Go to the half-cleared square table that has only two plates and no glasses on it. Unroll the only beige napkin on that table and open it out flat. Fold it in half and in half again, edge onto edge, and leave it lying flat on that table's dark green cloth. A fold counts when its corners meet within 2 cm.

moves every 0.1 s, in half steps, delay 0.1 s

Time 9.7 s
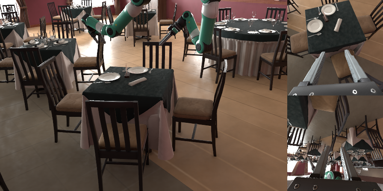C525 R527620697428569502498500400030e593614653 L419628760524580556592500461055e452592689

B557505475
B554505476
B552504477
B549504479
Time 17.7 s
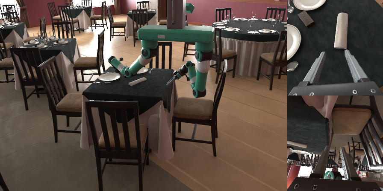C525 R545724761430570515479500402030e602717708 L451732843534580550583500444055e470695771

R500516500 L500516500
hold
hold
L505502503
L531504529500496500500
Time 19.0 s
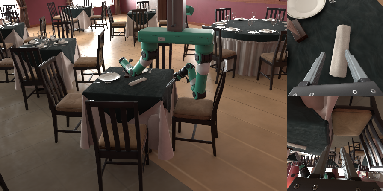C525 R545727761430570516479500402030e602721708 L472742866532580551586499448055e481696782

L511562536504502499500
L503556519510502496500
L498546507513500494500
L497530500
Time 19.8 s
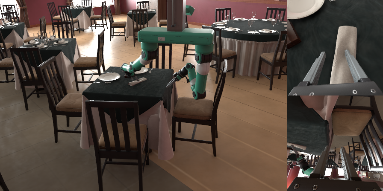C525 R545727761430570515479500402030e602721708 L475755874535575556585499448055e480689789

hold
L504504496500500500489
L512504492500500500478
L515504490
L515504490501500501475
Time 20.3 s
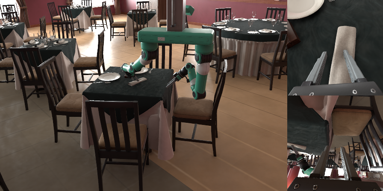C525 R545727761430570515479500402030e602721708 L476755874535575556585499448040e480690788

L512504489
L512504489500500500490
L513504491499500501490
L515506490499500501493
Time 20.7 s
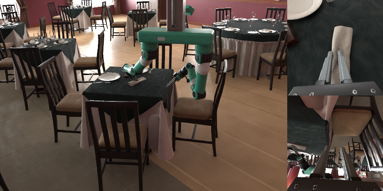C525 R545727761430570515479500402030e602721708 L478755872535574557585500448013e483695785

L513504491499500501493
L510504491
hold
hold
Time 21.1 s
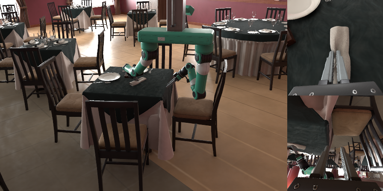C525 R545727761430570515479500402030e602721708 L480755871534575557585500448006e485698783

hold
L512474489499498499500
L523444477499496499500
L536420462500494500500
L547414450500494500490
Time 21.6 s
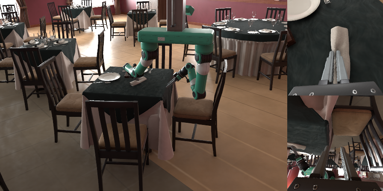C525 R545727761430570515479500402030e602721708 L482751870534575557586500449006e486701781

L560418436500494500500
L573424422499494499500
L582432411
L586440407499496499500
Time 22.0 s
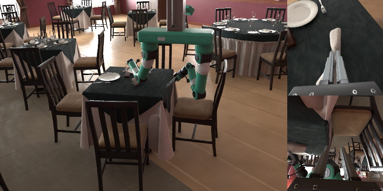C525 R545727761430570515479500402030e602721708 L490738860531575559588501452004e493709772

L588450403499496499500
L590458399
L593468396499498499500
L594474395
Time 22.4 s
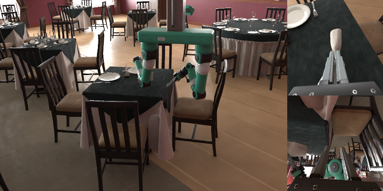C525 R545727761430570515479500402030e602721709 L505728845530575559589501455004e501716761

L593482394
L587488399499500499500
L562494426
hold
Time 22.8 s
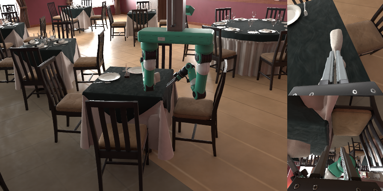C525 R545727761430570515479500402030e602721708 L520725828529575560590501456004e507720749

L512500487
hold
hold
hold
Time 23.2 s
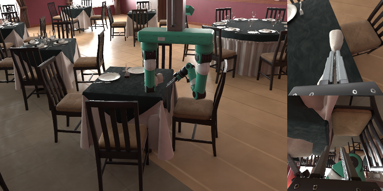C525 R545727761430570515479500402030e602721708 L524724823530575559590500455004e509721745

hold
hold
hold
hold
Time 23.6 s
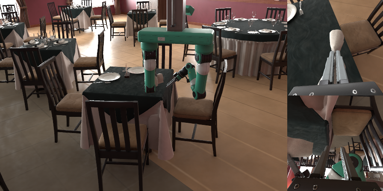C525 R545727761430570515479500402030e602721708 L524725823530575559590500455004e509721745

hold
hold
hold
hold
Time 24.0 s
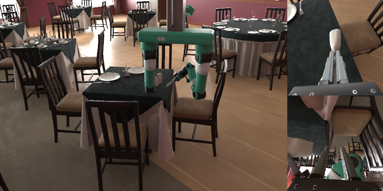C525 R545727761430570515479500402030e602721708 L524725823530575559590500455004e509721745

hold
hold
hold
hold
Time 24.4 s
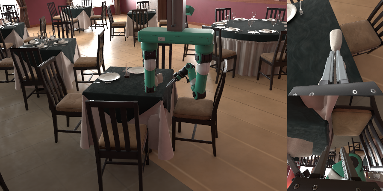C525 R545727761430570515479500402030e602721708 L524725823530575559590500455004e509721745

hold
hold
hold
hold
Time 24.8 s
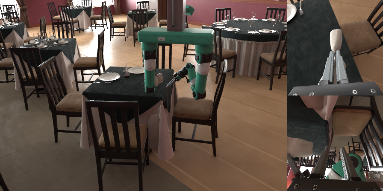C525 R545727761430570515479500402030e602721708 L524725823530575559590500455004e509721745

hold
hold
hold
hold
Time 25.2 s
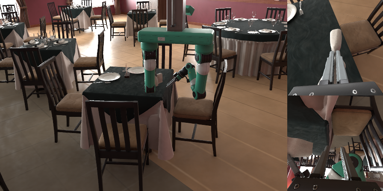C525 R545727761430570515479500402030e602721708 L524725823530575559590500455004e509721745

hold
hold
L497530503494506502500
L491560505491510505500
L481580509487510506500
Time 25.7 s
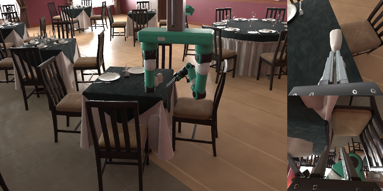C525 R545727761430570515479500402030e602721708 L524725823530575559589500455004e509721745

L470582511485506508500
L457574512485502508500
L447564512487500509500
L440556513
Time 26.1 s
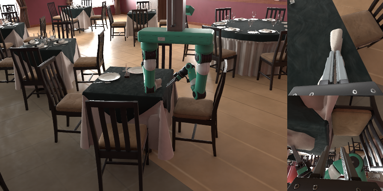C525 R545727761430570515479500402030e602721708 L520739824530581551587499451004e508721744

L437550513
L434544516497502503500
L432540517
L430536517499506501500
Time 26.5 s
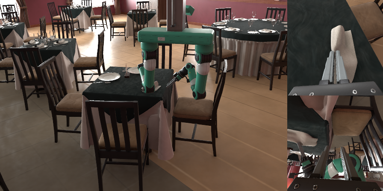C525 R545727761430570515479500402030e602721708 L510748827528584547587499450004e506721745

L431532516501506501500
L451522511501506501500
L473512505
hold
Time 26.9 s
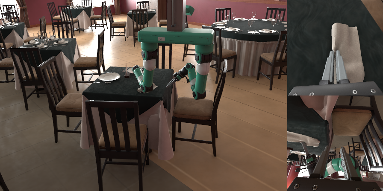C525 R545727761430569515479500402030e602721708 L499753830529584546585499447004e503720749

hold
hold
L500500500500500500515
L499498501500500500530
L497488497
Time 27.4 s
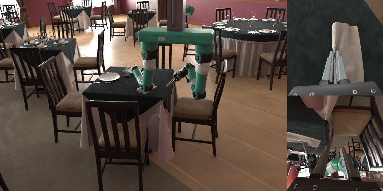C525 R545727761430570515479500402030e602721708 L498754830529584546585500447004e502720749

L498474489503504497500
L505446466507514493500
L515428441512522492500
L533432414510522494500
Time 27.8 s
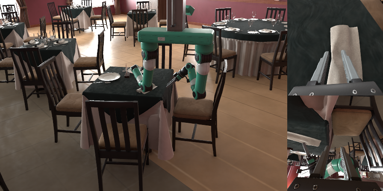C525 R545727761430570515479500402030e602721708 L497750828531583547583500445034e502720749

L554450396504518496500
L573472387500512497500
L579486393499508499500
L557494423
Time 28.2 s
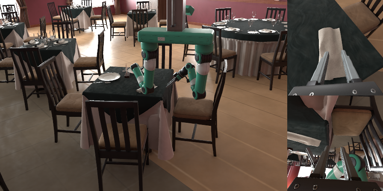C525 R545727761430570515479500402030e602721708 L505740813538580547577500437034e506721740

hold
hold
hold
L501500499
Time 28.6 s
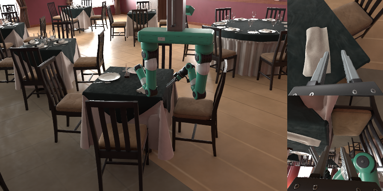C525 R545727761430570515479500402030e602721708 L512739803539580546576500435034e511722731

hold
L486506496499500501496
L458514495496498504500
L432528493494496505497
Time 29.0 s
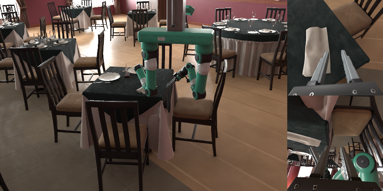C525 R545727761430570515479500402030e602721708 L511740803539580546576500435030e511722731

L423540491491496505500
L430552490491496505500
L448562493
L468564494
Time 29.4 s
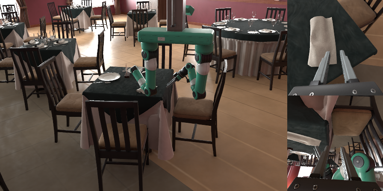C525 R545727761430569515479500402030e602721708 L500745802536583543577499437027e509722734

L485558498498498504500
L493542498500498503503
hold
L500510500
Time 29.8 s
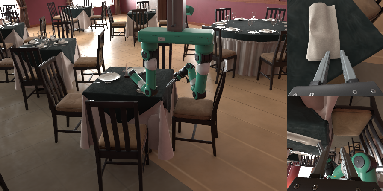C525 R545727761430570515479500402030e602721708 L496755801535584542578499437028e511722732

L500502500500500500496
hold
hold
hold
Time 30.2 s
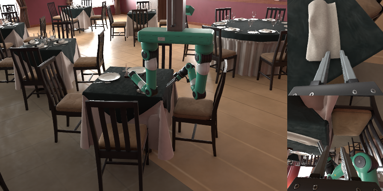C525 R545727761430570515479500402030e602721708 L496756801535584542578499437026e511722732

hold
hold
L500502500
L500504500
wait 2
L500502500
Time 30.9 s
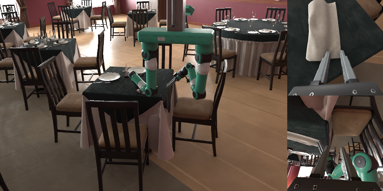C525 R545727761430570515479500402030e602721708 L496757801535584542578499437026e511722732

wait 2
L504502496500500500490
L509502492500500500490
L512502489500500500490
L512502489499500501490
L510502494499500501492
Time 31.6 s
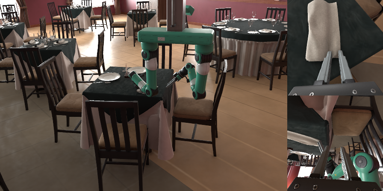C525 R545727761430570515479500402030e602721708 L497757800535584543578500437017e512722731

L509502495500500500492
L504502496500500500492
L503502497500500500495
hold
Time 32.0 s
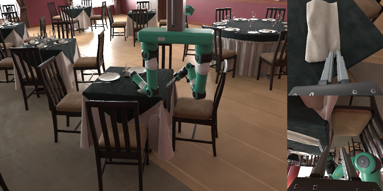C525 R545727761430570515479500402030e602721708 L498757799534584543578500437007e513722729

hold
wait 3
R486510520499506493500 L499488501500496497500
R471518539497510487500 L494474505503490495500
R457526557495514483500 L488462511506486495500
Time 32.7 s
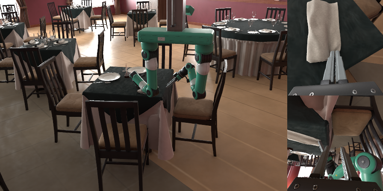C525 R545727762430570516478500402030e601721709 L498756799534584543578500438002e513722729

R452528561494514481500 L484458515507486496500
R452528561495514483500 L481460514506488498500
R451526562497512487500 L481462514504488496500
R450526564 L476466516506490495500
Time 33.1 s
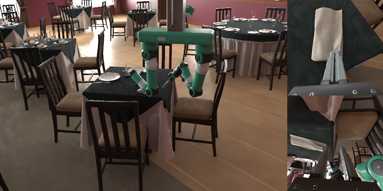C525 R537731771439577518471500404030e596719718 L496750801533581548583500444002e512722731

R444528563499506496500 L475470517506490495500
R438528560 L471472518507492496500
R430528557 L466474519506492498500
R426526552503502500500 L462474520506494498500
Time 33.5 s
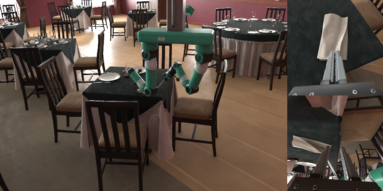C525 R528736782443580519468499405030e589716725 L492745804532579553586499449002e509722734

R421526546 L459476520506494498500
R418526541 L456480520
R414524536501502501500 L455484519504496499500
R413522532 L452488521503496497500
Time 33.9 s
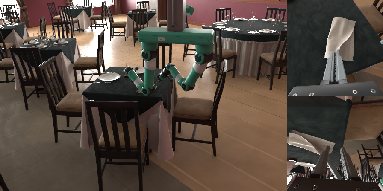C525 R515741790443580520467500406030e582712731 L485740807531577556588500452002e504722738

R416520526 L453490520
R440514516 L467494514501498499500
L483496507
hold
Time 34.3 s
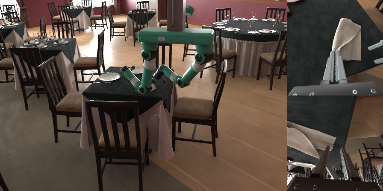C525 R502744794443580520467500406030e575706736 L478739810531575558588499453002e498721742

L500500500
hold
hold
hold
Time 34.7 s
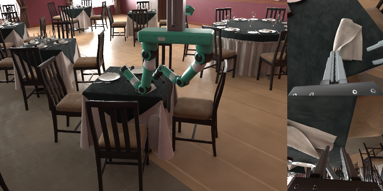C525 R501744795443580521466500406030e574705737 L477738811531575558588499453002e498720742

R487518506501496499500
R475536511503492497500
R472548511504492499500
R483548507504494499500
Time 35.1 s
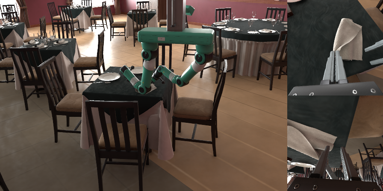C525 R499747796443580520468501405030e573704738 L477738810531575558588499453002e498720742

R493544501
R499536501
R499524501
hold
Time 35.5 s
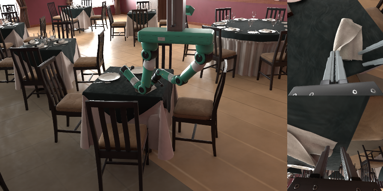C525 R497754796443580520471503404030e571703738 L477738810531575558588499453002e498720742

hold
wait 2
R500502500
R500504500
hold
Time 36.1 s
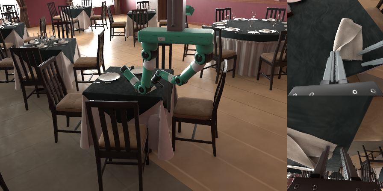C525 R497756797443580520471503404030e571703738 L477738810531575558588499453002e498720742

R500504500
hold
R500504500
hold
